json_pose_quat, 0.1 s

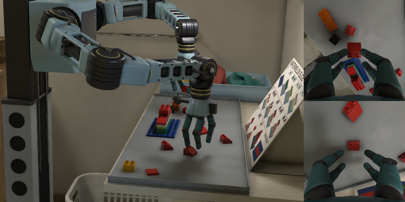R 511 -235 58, 0 0 -100, 42 91 0, 45, tips 19 -31 131, 19 31 131, -19 31 131, -19 -31 131. L 440 157 125, 1 0 -100, 90 -44 1, 25, tips 19 20 131, 19 -21 130, -19 -31 132, -19 28 133. Base. Camera 552 -1675 559, -12 96 -26, 99 13 3
{"right": {"position": [0.511, -0.235, 0.058], "rotation": [0.000, -0.216, -0.976, 0.001], "gripper": 0.045, "thumb": [0.019, -0.031, 0.131], "index": [0.019, 0.031, 0.131], "middle": [-0.019, 0.031, 0.131], "ring": [-0.019, -0.031, 0.131]}, "left": {"position": [0.440, 0.157, 0.125], "rotation": [0.003, 0.848, 0.530, 0.005], "gripper": 0.025, "thumb": [0.019, 0.020, 0.131], "index": [0.019, -0.021, 0.130], "middle": [-0.019, -0.031, 0.132], "ring": [-0.019, 0.028, 0.133]}, "base": [0.000, 0.000, 0.000]}

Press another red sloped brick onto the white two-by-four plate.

{"right": {"gripper": 0.046, "middle": [-0.019, 0.031, 0.132]}, "left": {"position": [0.417, 0.108, 0.124], "rotation": [0.006, 0.804, 0.595, 0.002], "gripper": 0.010, "thumb": [0.019, -0.004, 0.119], "index": [0.019, 0.019, 0.106], "ring": [-0.019, 0.029, 0.133]}}
